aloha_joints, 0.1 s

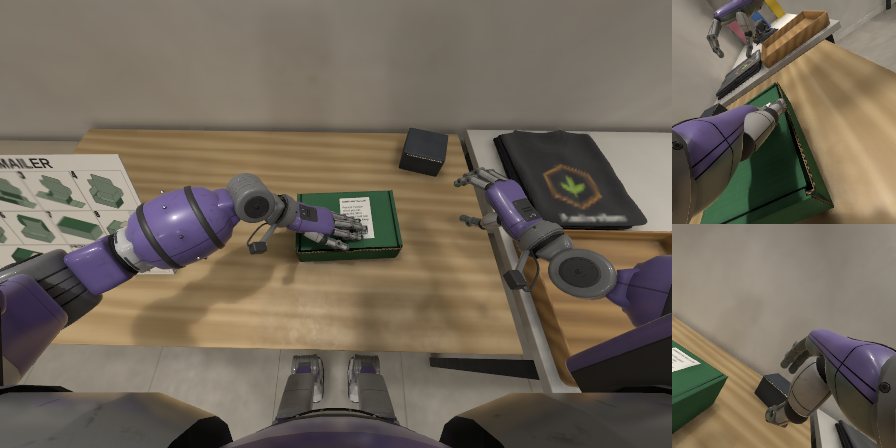R joints -2 84 -36 123 -74 -33 143, 385 -269 954, 56 27 -78, 77 18 61, 60, tips 15 9 124, 21 84 125, 4 84 125, -13 85 122. L joints 44 41 -62 107 64 -53 -33, 341 39 841, 1 -2 -100, -14 99 -2, 30, tips 55 -104 74, 26 -142 99, 4 -155 99, -18 -144 99. Torso joints 512. Base. Head 0 62. Camera 99 1 1388, 47 0 -88, 0 -100 0
[0.760, 0.709, -1.082, 1.872, 1.118, -0.917, -0.574, 0.31, 0.055, -0.104, 0.074, 0.026, -0.142, 0.099, 0.004, -0.155, 0.099, -0.018, -0.144, 0.099, -0.027, 1.461, -0.633, 2.138, -1.287, -0.578, 2.498, 0.62, 0.015, 0.009, 0.124, 0.021, 0.084, 0.125, 0.004, 0.084, 0.125, -0.013, 0.085, 0.122, 0.512, 0.000, 0.000, 0.000, 0.001, 1.082]

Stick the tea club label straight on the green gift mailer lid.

[0.766, 0.699, -1.090, 1.864, 1.101, -0.939, -0.559, 0.30, 0.056, -0.104, 0.074, 0.027, -0.144, 0.095, 0.004, -0.152, 0.103, -0.018, -0.146, 0.096, -0.026, 1.462, -0.632, 2.138, -1.286, -0.579, 2.498, 0.63, 0.015, 0.010, 0.124, 0.021, 0.084, 0.125, 0.004, 0.085, 0.125, -0.013, 0.085, 0.122, 0.511, 0.000, 0.000, 0.000, 0.000, 1.081]
